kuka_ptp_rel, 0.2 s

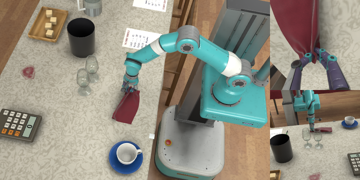R joints 88 52 88 -12 44 6, 77 -451 27, 0 -2 -100, -26 -97 2, 0, tips 0 -6 124, 10 4 125, -10 4 125. Torso joints 530. Camera 873 -388 1249, -55 -2 -84, -17 98 8

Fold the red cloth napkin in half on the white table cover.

PTP_REL {A1 0.06, A2 0.15, A3 -0.32, A4 -0.05, A5 0.21, A6 -0.13}
SET_thumb({thumb_x 0.0, thumb_y 2.6, thumb_z -3.0})
SET_index({index_x 0.0, index_y -2.5, index_z -2.1})
SET_middle({middle_x 0.0, middle_y -3.9, middle_z -2.0})
